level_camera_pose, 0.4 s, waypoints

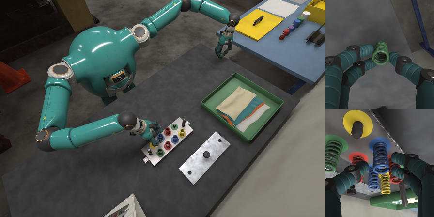R -56 708 267, 45 89 6, -12 0 99, 32, tips 0 -25 145, 12 24 146, -12 25 147. L 379 729 877, 0 100 0, 98 0 18, 18, tips 0 21 146, 12 -17 146, -12 -12 147. Base. Camera 777, -5 86 52, 100 5 0
R486677317545589506488500599032t500500500i500500500m500500500 L595682469500600500598500518018t500500500i500500500m500500500 B500500500

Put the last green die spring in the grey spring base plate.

R484663317545589505488500599033i500499500 L593667467500600500598500518002t500494498i500503499m500501499
